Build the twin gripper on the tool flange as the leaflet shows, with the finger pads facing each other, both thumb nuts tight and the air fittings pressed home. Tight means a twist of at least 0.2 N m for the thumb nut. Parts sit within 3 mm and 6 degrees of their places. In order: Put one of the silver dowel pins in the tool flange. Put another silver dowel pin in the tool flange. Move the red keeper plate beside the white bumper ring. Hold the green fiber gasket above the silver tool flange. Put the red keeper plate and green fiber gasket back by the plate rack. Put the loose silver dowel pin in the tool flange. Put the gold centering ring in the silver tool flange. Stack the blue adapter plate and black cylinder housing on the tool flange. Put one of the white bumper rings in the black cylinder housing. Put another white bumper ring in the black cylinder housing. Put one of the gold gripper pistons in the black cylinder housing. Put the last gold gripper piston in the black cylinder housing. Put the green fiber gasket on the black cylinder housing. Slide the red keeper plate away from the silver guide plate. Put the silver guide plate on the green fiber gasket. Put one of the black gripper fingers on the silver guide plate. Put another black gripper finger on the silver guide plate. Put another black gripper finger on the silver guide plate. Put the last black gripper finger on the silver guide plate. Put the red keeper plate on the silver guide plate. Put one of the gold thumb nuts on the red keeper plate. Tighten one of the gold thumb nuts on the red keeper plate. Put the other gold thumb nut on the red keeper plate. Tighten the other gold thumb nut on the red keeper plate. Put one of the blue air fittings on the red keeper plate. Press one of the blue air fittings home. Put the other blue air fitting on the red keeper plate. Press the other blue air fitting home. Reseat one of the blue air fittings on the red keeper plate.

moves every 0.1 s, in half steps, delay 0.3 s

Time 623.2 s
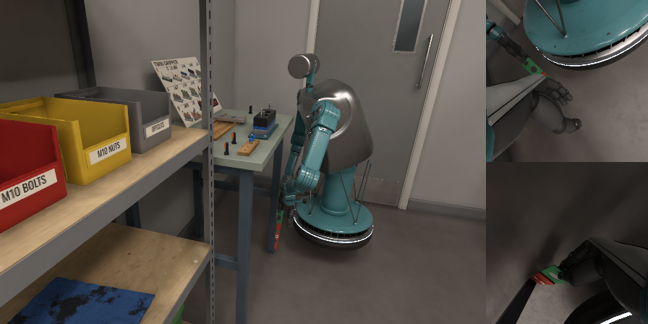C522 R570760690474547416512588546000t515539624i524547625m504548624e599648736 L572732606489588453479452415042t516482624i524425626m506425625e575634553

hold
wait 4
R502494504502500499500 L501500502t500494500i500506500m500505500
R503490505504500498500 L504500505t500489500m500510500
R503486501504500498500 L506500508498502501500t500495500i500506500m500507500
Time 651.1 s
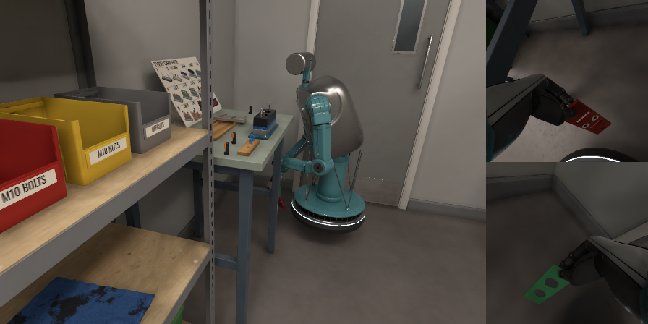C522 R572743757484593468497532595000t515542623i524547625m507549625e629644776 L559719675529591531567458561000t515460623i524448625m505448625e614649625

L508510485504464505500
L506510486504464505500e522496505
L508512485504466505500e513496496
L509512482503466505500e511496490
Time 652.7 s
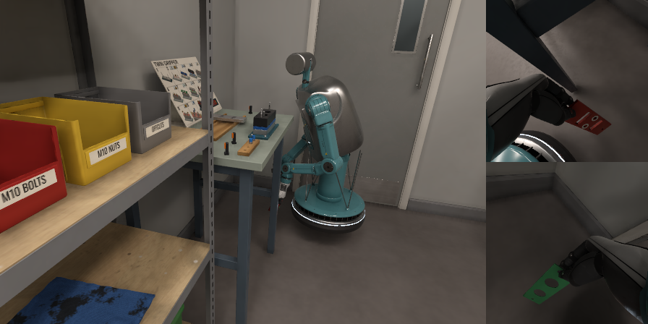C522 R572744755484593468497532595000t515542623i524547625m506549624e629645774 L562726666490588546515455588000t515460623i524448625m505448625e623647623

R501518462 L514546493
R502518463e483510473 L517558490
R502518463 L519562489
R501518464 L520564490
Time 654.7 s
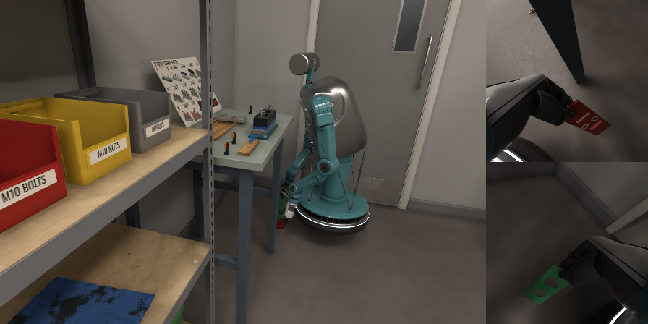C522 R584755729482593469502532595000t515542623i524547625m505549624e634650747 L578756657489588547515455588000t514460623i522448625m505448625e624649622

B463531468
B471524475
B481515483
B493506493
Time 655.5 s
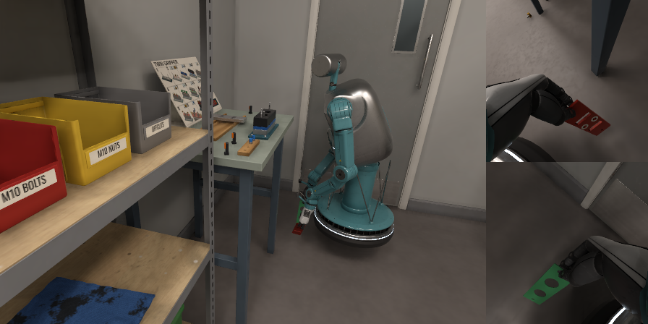C522 R614755715477593472517532593000t515542623i524547625m505549624e664650727 L597756645496588548528455584000t514460623i522448625m505448625e635649605

B498523497
B498528496
B498532496
B498537495
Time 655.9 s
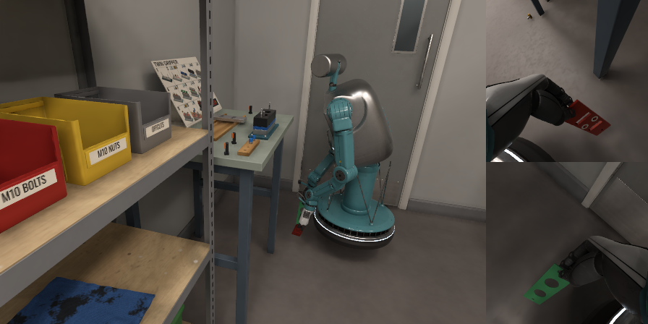C522 R613755711478593472517532593000t515542623i524547625m505549624e663650722 L596756641497588548528455584000t514460623i522448625m505448625e634649601

B497541495
B497545494
B497549494
B497553494
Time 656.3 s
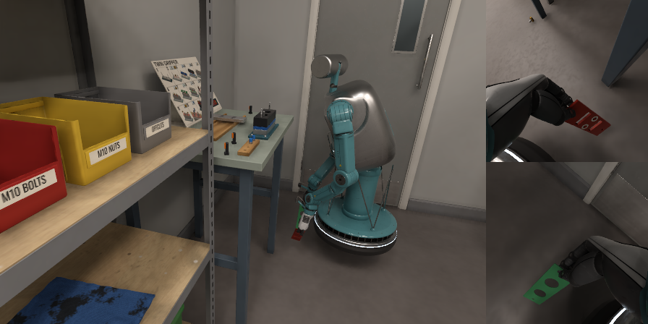C522 R611755698477593472519532593000t515542623i524547625m505549624e661650709 L593756628497588548530455584000t514460623i522448625m505448625e631649587

B496556493
B496559492
B497562492
B497565492
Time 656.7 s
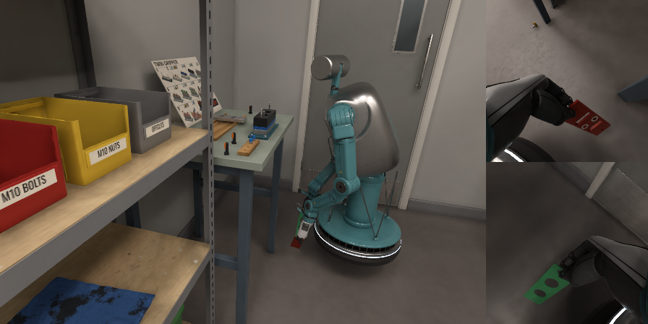C522 R608755677477593473520532593000t515542623i524547625m505549624e658650687 L588756608498588548531455583000t514460623i522448625m505448625e626649567

B496566492
B495568492
B496570491
B496571491
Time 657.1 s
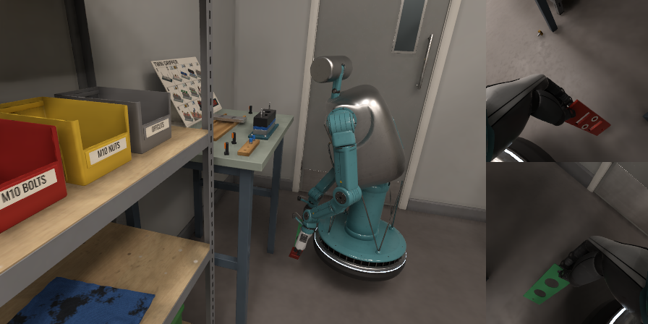C522 R603755652476593473523532592000t515542623i524547625m505549624e654650660 L582756583499588548533455583000t514460623i522448625m505448625e618649541

B496571491
B496571491
B496572491
B496571491
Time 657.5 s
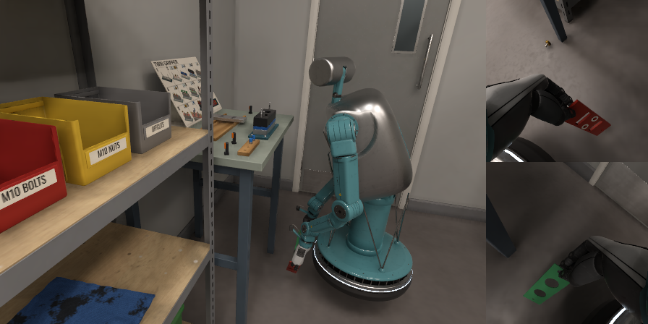C522 R597755623475593474525532591000t515542623i524547625m505549624e648650630 L574756555501588548535455582000t514460623i522448625m505448625e609649511

B496570491
Lt502469484 B496569491
B496568492
B496566492
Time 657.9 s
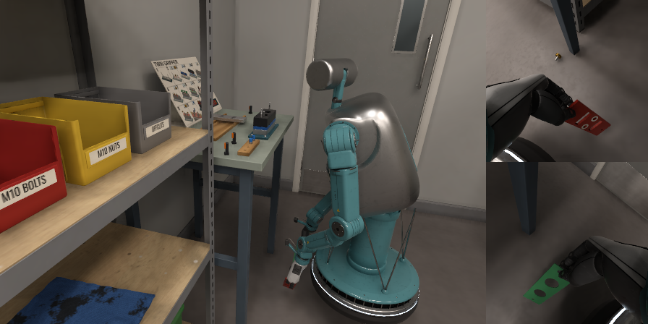C522 R589755590474593475528532590000t515542623i524547625m505549624e639650592 L563756522502587548538455581000t514460623i522448625m505448625e596649474

B496563492
B496560492
B496557493
B497554493
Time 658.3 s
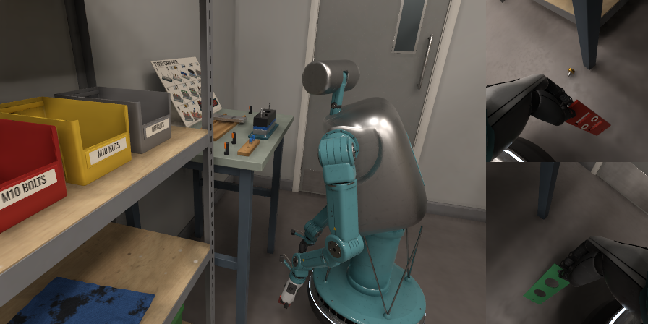C522 R582755565474593475530532590000t515542623i524547625m505549624e633650570 L555756499503587548540454580000t514460623i522448625m505448625e588649454

B497551494
B497548494
B497543495
B498539495
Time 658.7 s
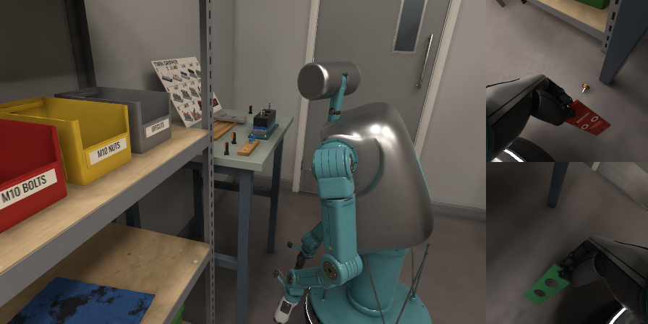C522 R575755542473593476532532589000t515542623i524547625m505549624e626650546 L546756476504587548542454579000t514460623i522448625m505448625e578649430

B498534496
B498529496
B498525497
B499520497
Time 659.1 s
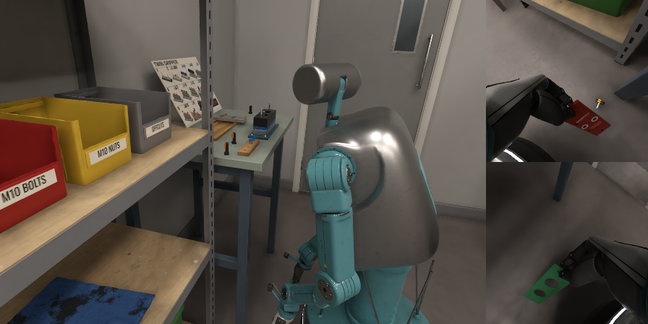C522 R569755524473593476534532589000t515542623i524547625m505549624e621650527 L540756459505587548543455578000t514460623i522448625m505448625e571649412

B499515498
B499509499
B500504500
B504506499
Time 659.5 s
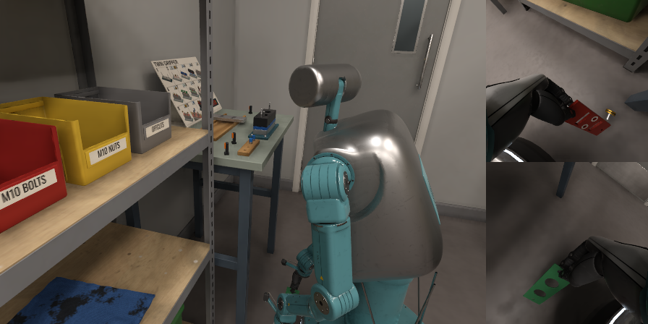C522 R566755514473593477535532588000t515542623i524547625m505549624e617650516 L535756449506587548544454577000t514460623i522448625m505448625e566649402

B511517497
B519529496
B524537495
B525537495
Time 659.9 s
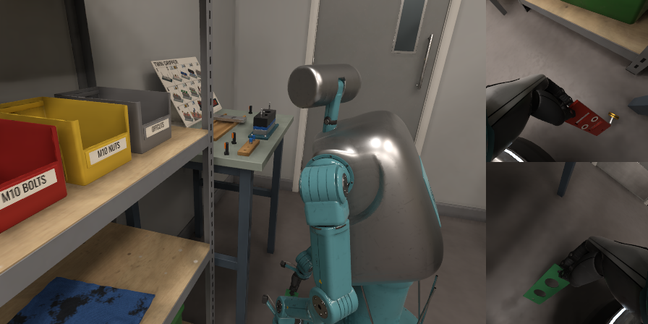C522 R564755511472593477535532588000t515542623i524547625m505549624e616650513 L534755446506588548544455577000t514460623i522448625m505448625e564649399

B520530495
B511516497
hold
hold
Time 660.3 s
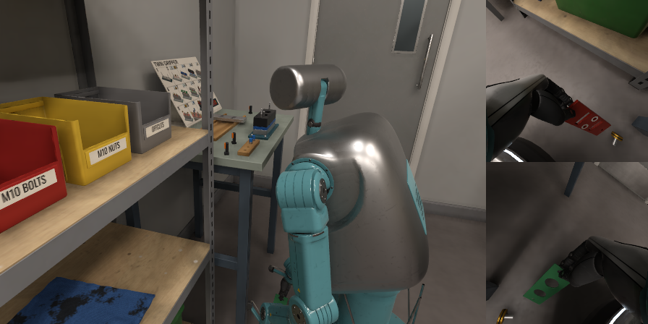C522 R550755503472593477536532588000t515542623i524547625m505549624e602650504 L519756438507588548545455577000t514460623i522448625m505448625e548649391

hold
hold
hold
R485514514490506498500 L499510516496496491500
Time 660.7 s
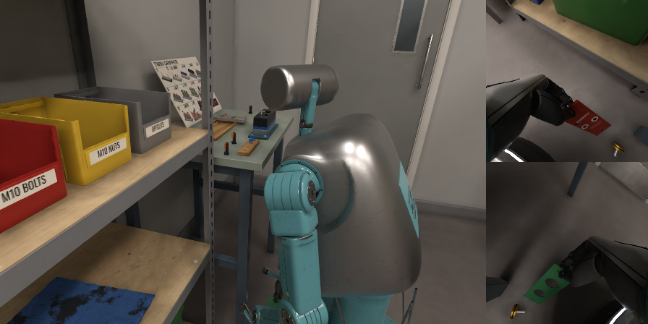C522 R546755501472593477537532587000t515542623i524547625m505549624e597650502 L514756436507588548546455577000t514460623i522448625m505448625e544649389

R473530526483510497500 L499522529491494482500
R477532518 L500526527496496487500
R491528500 L502524514
R497524493 L502522508
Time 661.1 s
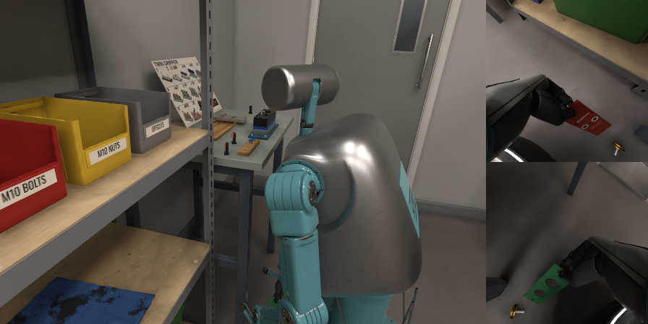C522 R545756502472593475538534586000t515542623i524547625m505549624e596650503 L515757438508588547544455578000t514460623i522448625m505448625e543650391

R497522493499500498500 L501522506
R497518493 L503518505
R497514495 L503514505
R497510493e474498501 L503510507
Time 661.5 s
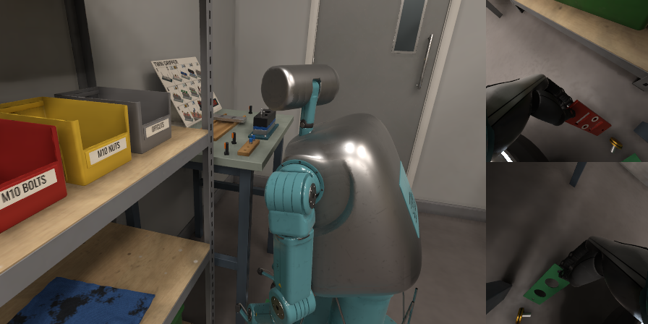C522 R542764503472592471541538583000t515542623i524547625m505549624e584651503 L515763442513588545539454579000t514460623i522449625m505448625e537651403

R497506493 L504506509
R497504493 L505504511e487500515
R497502488 L504502509
R495500489e487498502 L503500507
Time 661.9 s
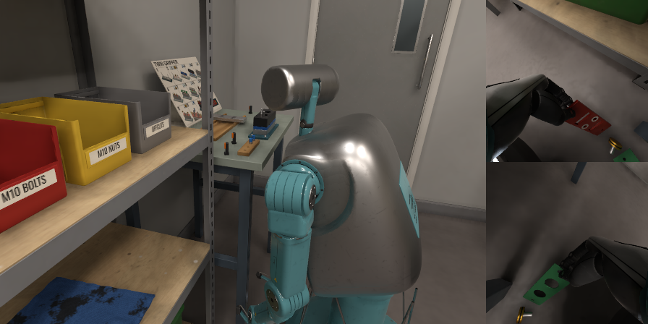C522 R542766502473592471541538583000t515542623i524547625m505549624e579651503 L515766443513588545540454579000t514460623i522449625m505448625e536651406

R496500491 L505500511e491500509
R496502491498500501500 L503500512501500497500
R495502489495500503500 L502500508503500496500
R496500491494500505500e508504512 L504500509505500497500
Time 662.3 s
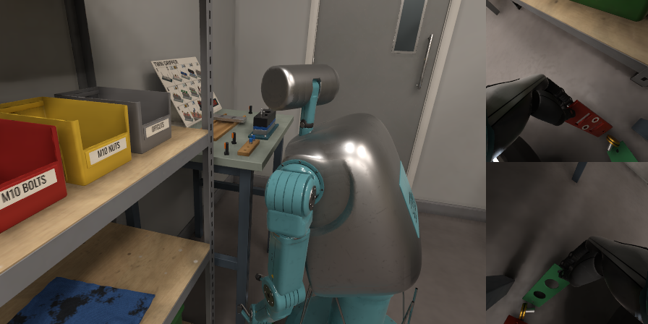C522 R541767500473592471541538583000t515542623i524547625m505549624e576650502 L517766445513588545539454579000t514460623i522449625m505448625e534651409

R496500491494498505500 L505500511e493502499
R496500491491498504500 L505502511505500497500
R496502491491500504500 L504502509505500497500
R497502493492500506500i494483491 L504502509505500497500
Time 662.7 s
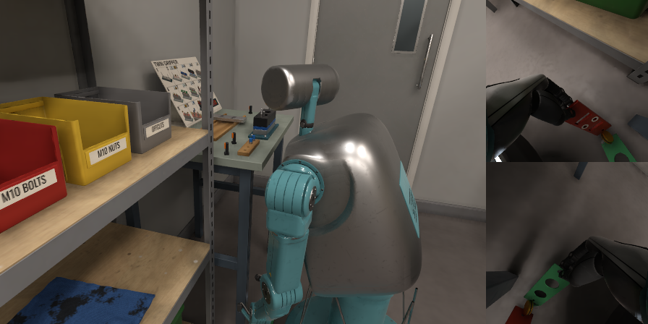C522 R540767498471590468540542582000t515542623i524547625m505549624e576650503 L517766447514587547539451578000t514460623i522449625m505448625e533651410

R497500493493498503500 L504500509
R498500496493498503500 L502500508504502498500
R498500496493500503500 L503500505
hold
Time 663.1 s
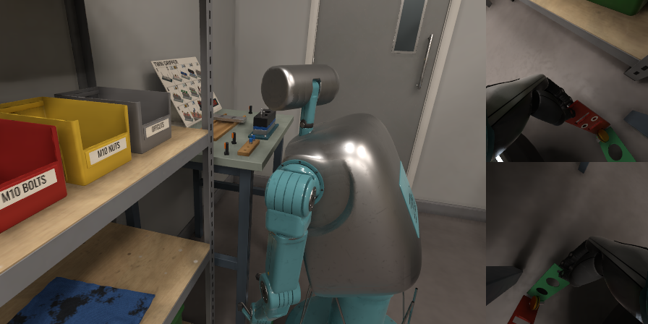C522 R539767496468587463538548579000t515542623i524547625m505548624e577651504 L518766449515585550538449577000t514460623i522449625m505448625e532651410

hold
hold
R502502499497498504500 L501500502504500498500
R502500499494498505500 L501498502505500497500
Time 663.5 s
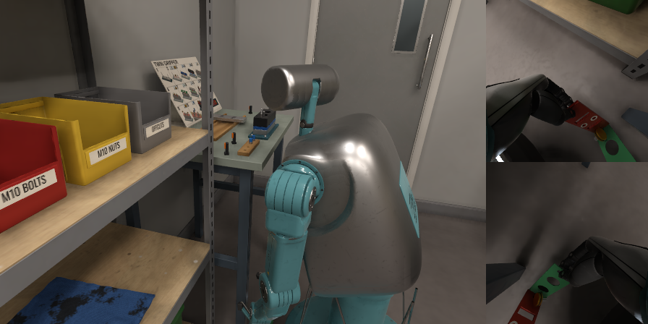C522 R538767495467585459537551577000t515542623i523547625m505548624e579651506 L519766450516585550538447576000t514460623i522449625m505448625e532651410

R502498499491500504500 L500496500505500497500
R500498500491500504500 L500496500505500496500
R501498502491498504500 L498494501504500494500
R503496501491498504500 L498492501505500493500
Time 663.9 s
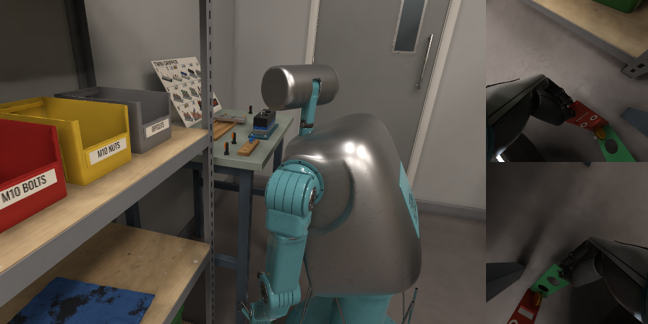C522 R539767495466584457535553577000t515542623i523547625m505548624e580651506 L519766450517584552538446575000t514460623i522449625m505448625e532651409

R502494499491500504500 L498492501505500493500
R504494498491500504500 L498492501504500494500
R504494498493500503500m499486491 L498492501504500494500i497519490m500515491
R504494500495500503500 L498492501501500493500
